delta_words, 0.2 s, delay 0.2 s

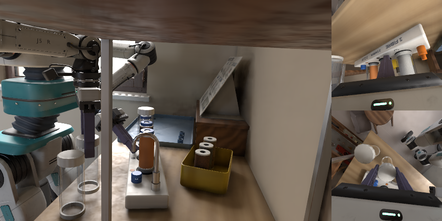R -193 249 619, 0 100 0, -40 0 92, 58. L -95 324 822, 68 61 -42, 52 0 85, 0. Base. Camera 381, 1 21 98, 100 -5 0

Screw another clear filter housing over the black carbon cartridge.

R up 65 ccw 9 close 10 L down 3 away 1 tipaway 0 B500500500
